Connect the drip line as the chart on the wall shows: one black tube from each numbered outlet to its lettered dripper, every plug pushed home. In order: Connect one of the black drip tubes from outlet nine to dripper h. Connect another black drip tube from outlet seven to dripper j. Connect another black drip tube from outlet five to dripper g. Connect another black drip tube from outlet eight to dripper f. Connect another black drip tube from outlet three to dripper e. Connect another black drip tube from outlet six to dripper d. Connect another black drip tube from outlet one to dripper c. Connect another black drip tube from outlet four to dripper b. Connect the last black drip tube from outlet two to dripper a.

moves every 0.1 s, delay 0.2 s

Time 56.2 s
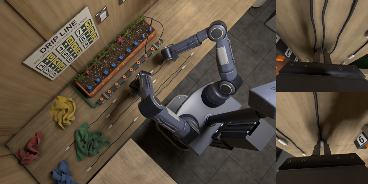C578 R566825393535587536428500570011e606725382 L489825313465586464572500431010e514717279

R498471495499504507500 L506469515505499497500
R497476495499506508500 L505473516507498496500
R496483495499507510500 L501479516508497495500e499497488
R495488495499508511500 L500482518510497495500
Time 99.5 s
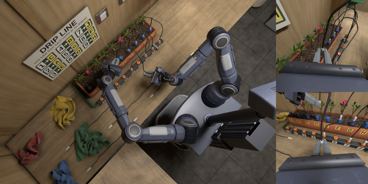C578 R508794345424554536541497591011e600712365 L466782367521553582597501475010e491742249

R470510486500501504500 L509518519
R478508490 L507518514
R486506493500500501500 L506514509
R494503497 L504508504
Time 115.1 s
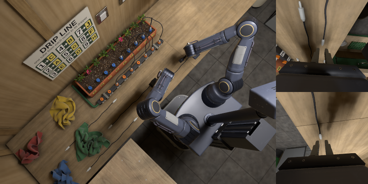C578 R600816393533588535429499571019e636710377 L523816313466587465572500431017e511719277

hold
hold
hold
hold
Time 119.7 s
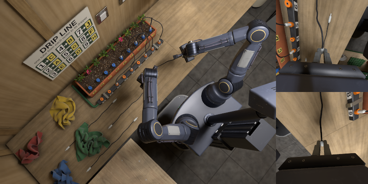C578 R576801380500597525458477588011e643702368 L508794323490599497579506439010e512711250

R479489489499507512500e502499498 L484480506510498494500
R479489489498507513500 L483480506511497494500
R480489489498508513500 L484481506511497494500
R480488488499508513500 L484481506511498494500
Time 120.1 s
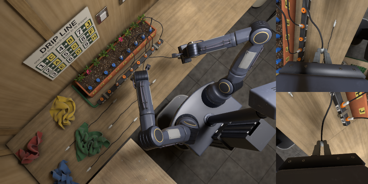C578 R567796376485596524473473592011e644701365 L500786326498599511582508443010e513711243

R480488488499508513500 L484481506510498494500
R479490489498508513500 L483484507510497494500
R479493491498508513500 L482487508510497494500
R478497494498508513500 L481492508510498494500e486515494
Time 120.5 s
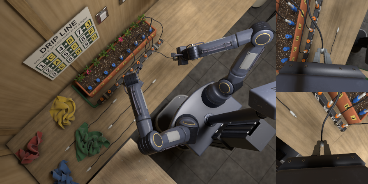C578 R559792371471592525489471595011e644700363 L493778329507596526585509447010e512712238

R477499496499508513500 L480495509511498493500
R477501498499508513500 L479497510511497493500
R478501498499508513500 L479497511510497494500
R478501497498508513500 L479497510510497494500
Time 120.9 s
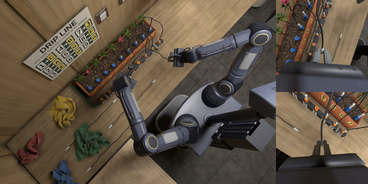C578 R549790369457586527506473596011e641699363 L485775332514590540587508452010e507718236

R477500497498507513500 L480498510510498494500
R478500497499508513500 L480497511511498494500
R479500497499508512500 L480497512511497494500
R478501497498508513500 L479497511511497494500
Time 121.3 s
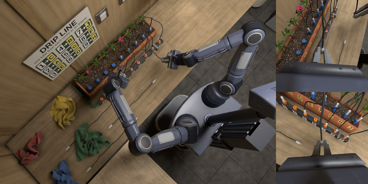C578 R539791368445578531521478595011e634701365 L476774337521582554590506456010e501725236

R477501498498508513500 L480497510510497494500
R478501497498508513500 L481497510510498494500
R478501497499508513500 L480497510510498495500
R478501497499508513500 L480497511510497495500
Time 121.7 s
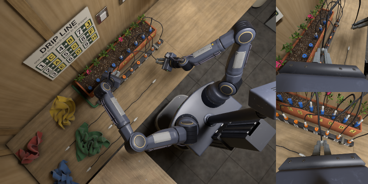C578 R529792367436568536536485592011e625704367 L466773342526570566592504460010e495734237

R477502498499508513500 L480499512510497494500
R477506502499506510500 L486507516508498495500
R475512506499504508500 L492517520506499497500
R474518510499503505500 L498525525504499498500
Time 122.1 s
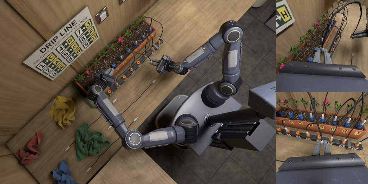C578 R520793366430557543548494588011e614710372 L458772346528558576593502464010e491743241

R474521512499502504500 L501530526503499498500
R476520512500502503500 L502530524502499499500
R478520512 L503528520e495523515
R482517510 L504523515501499500500
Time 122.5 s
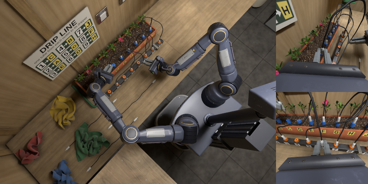C578 R508800369427551545553499585011e602721376 L455782356530551580594500465010e488753248

R487513508 L504518509
R494506504 L503510504
hold
R502499500
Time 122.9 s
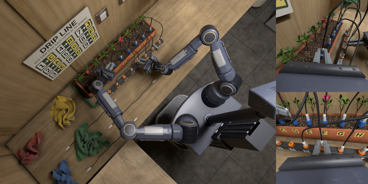C578 R500807374427550547554500584011e595729378 L456793363530550581594500466010e486760252

hold
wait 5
R502499501 L503499500
hold
L502498500
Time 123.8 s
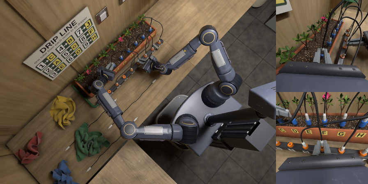C578 R499808374427550546554500584011e595729378 L456794363529550581594500466010e486761252

hold
hold
R502500499 L503499501
R502502498 L504499501
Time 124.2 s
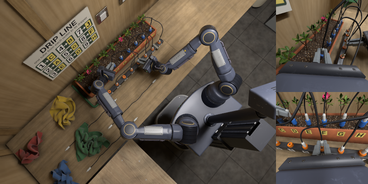C578 R500808374427550546554500584011e595729378 L456793363529550581594500466010e486761252

R502503497 L504499501
R502502497 L504499500
R502501498 L503500500
R502502499 L502501500
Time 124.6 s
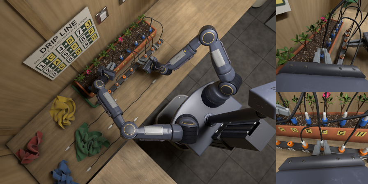C578 R500809374427550546554500584011e595730378 L457794363529550581594500466010e486760252

R501503500 L501503501
R501503500 L502504501
R501504500 L502504500
R502505500 L502504500
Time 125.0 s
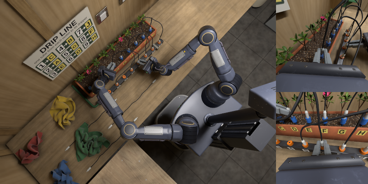C578 R500810373427550546554500584011e594730378 L458795364529550581594500466010e486761252

R502506500 L502505500
R502507500499500500500 L502506500
R502508500 L502507500
R501509500 L502508500
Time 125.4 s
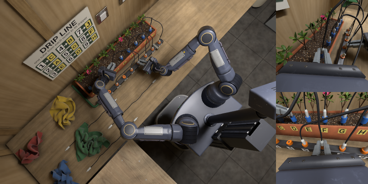C578 R500811373427549547554500584011e593732379 L458796364529550582594500466010e486762252

R501508500 L502508500
R501506500 L502507500
hold
hold
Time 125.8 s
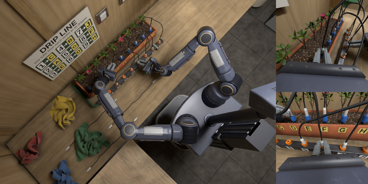C578 R500812373426549547554500584011e593733379 L457797363529549582594500466010e486763252

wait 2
R502505500 L502503500
R502503500 L502502500
R502502500 L502500500
R502500500 L502499500
R502499500 L502497500
R502498500 L502496500
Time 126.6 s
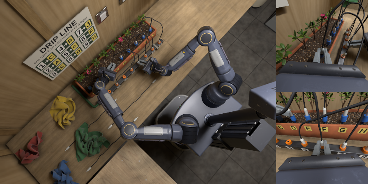C578 R500812373426549546554500584011e593733379 L457797364529549582594500466010e486763252

hold
hold
hold
hold
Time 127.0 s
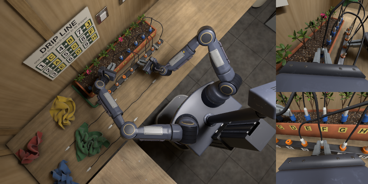C578 R500812373427550546553500584011e593732379 L457797364529551581594500466010e486762252

hold
R502499500 L502497500
R501499499501500500514 L502497500501500500514
R501499499500500500510 L502497500501500500510
hold
R502500500
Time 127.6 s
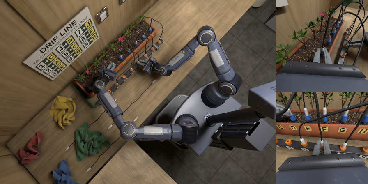C578 R500812373427550546554500584011e593732379 L457797364529551581594500466010e486762252

hold
hold
hold
hold
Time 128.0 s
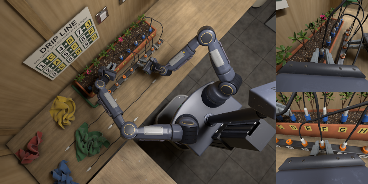C578 R500812373427550546554500584021e593732379 L458796364529550581594500466020e486761252

hold
hold
R509497496 L499495492
R517494492 L496490483
R525491487500500499500 L493485475498501501500
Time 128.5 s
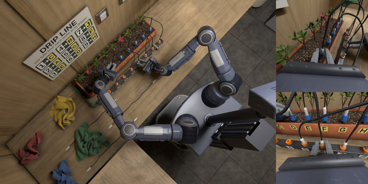C578 R500812373427550546554500584021e593732379 L458797364529550581594500466020e486762252

R528490485500499497500 L492483471496501502500
R527490489499497492500 L494483471493502504500
R525490495498496488500 L498484471490502506500
R522490500497495485500 L501485474488503508500
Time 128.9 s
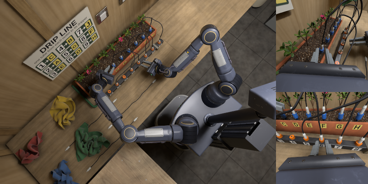C578 R509809369428552546553500585021e597727379 L455792355529552580594500465020e487758246

R521491502497494484500 L502485474487503509500
R520490503497493484500 L502487474486504509500
R519490503497494484500 L502487474486504508500
R519490504497494484500 L502487474486504508500
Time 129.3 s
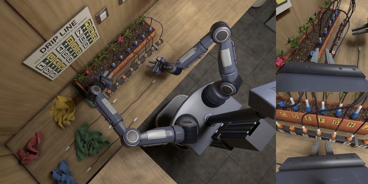C578 R518806368436567539546492588021e607716375 L454786343526567569592504462020e490746242

R519491503497494483500 L502487474486503509500
R519492503497494483500 L503488475485503509500
R519492502497494483500 L503490475485504508500
R519495503497494484500 L505496478486504508500
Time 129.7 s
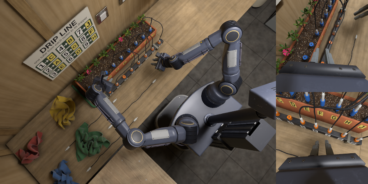C578 R525802369450581531536487592021e615709371 L454781332520582553590507456020e494735242

R518497503496493484500 L507501480486504509500e509487500
R516501503496493483500 L509506483486503509500
R514503503497494483500 L509510484486503508500
R514503504497494484500 L508511485486503508500
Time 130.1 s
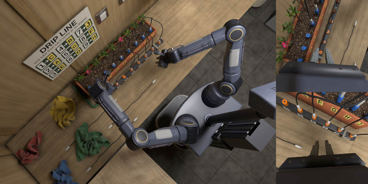C578 R533799370468592523524484596021e619709373 L455779323511593534586508450020e499727242

R515503504497494484500 L509511486486504508500
R516503504497494484500 L510512486486504509500
R515503504497494484500 L510512486486503509500
R514503505498494483500 L510511486486503509500
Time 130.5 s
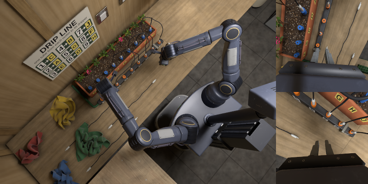C578 R538801372490598516511485598021e616713376 L459784317501599515582508444020e502722243

R513503505498493483500 L510511486486503509500
R514503504497493484500 L510511486486503508500
R515502504497494484500 L510511486486504508500
R515502504498495484500 L510511486486504508500
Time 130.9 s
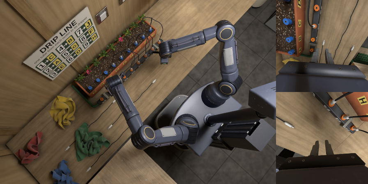C578 R544802374512599512498488599021e610717377 L462789311488599495579507439020e505718245

R514503503498494484500 L510511485487503508500
R514503504498494485500e484515503 L509511486487503508500
R513502504498495486500 L508510487488503508500
R510502503498496489500 L507508490490502506500
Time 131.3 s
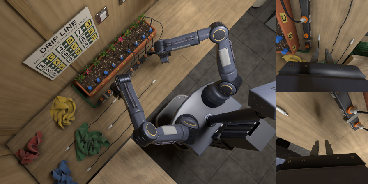C578 R549804375533594510487494599021e603722378 L466794305476594477575503434020e507716248

R508502502498497492500 L505505493493501504500
L503502495496501502500
hold
hold
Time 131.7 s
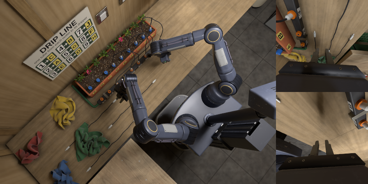C578 R553805377548587510481500598021e599726379 L468798301466587464573500431020e508716252

hold
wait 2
L501500500
hold
L501500500
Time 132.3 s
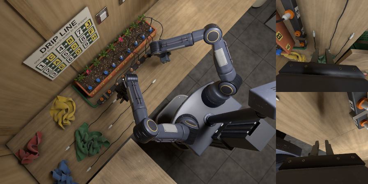C578 R554805377549587510480500598021e599727379 L468798300466586463572499431020e508715252

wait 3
B500501503
B501505512
B502511526
B502518541
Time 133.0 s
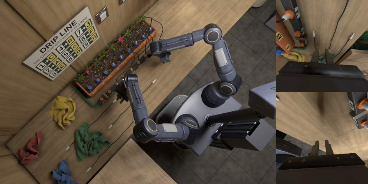C578 R553805377549587510480500598021e598727378 L468798300466586463572499431020e508716252

B502523553
B503527563
B503529570
B503532577
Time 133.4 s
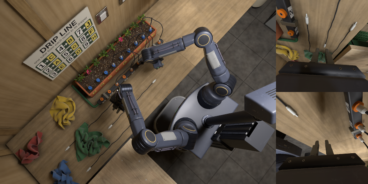C578 R538805365547587515470500595021e582727372 L461798279470586460580499439020e506716236

B503533579
B503532576
B502530571
B502527564
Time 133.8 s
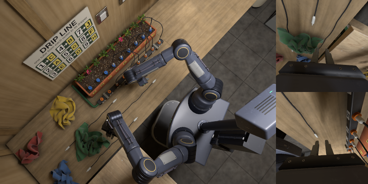C578 R510805338543587525450500587021e552726354 L454799237479587454591499458020e507716205

R502499501500500500500 B502524557
B502518544
B502513532
B501507516
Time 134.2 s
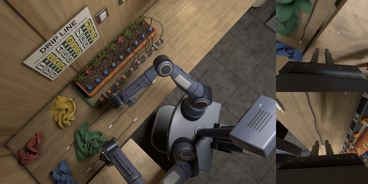C578 R492805308538587533435500576021e530726332 L456799199488587452597499476020e514716177

hold
hold
L501499500
hold
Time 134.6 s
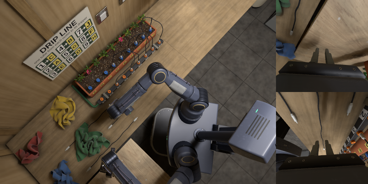C578 R487805299536587535430500572021e524727325 L458799188491587451598499481020e517716169

hold
hold
R500500501
R495501501
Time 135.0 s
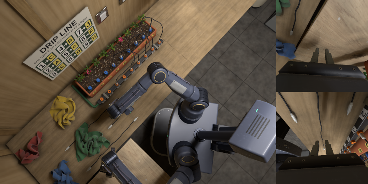C578 R487805299536587535430500572021e524727325 L457799188491587451598499481020e517716169

R488502502
R479503503500499500500
R472504505
R469505506500498501500
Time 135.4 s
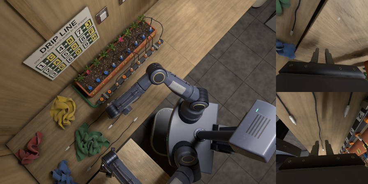C578 R484805300536587535430500572021e523728324 L458798188491587451598499481020e517716169

R468506506
R470507506
R471511506500499500500
R474516506
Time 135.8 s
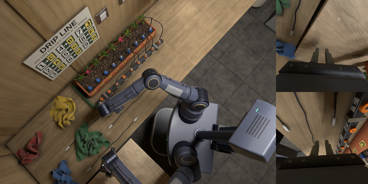C578 R470808302535587535429500570021e517735319 L457798188491587451598499481020e517716169

R477519505
R482516505
R488511504
R495506501
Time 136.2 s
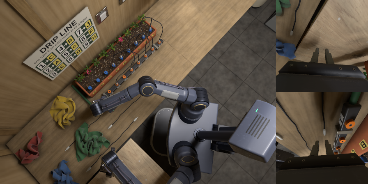C578 R459815304535587535428501570021e511746312 L457799188491587451598499481020e517716169

hold
hold
hold
R501499501
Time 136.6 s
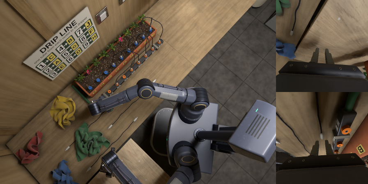C578 R457817305535587535428500570021e509750309 L457798188491587451598499481020e517716169

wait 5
R502500499
hold
hold
hold
R501501500
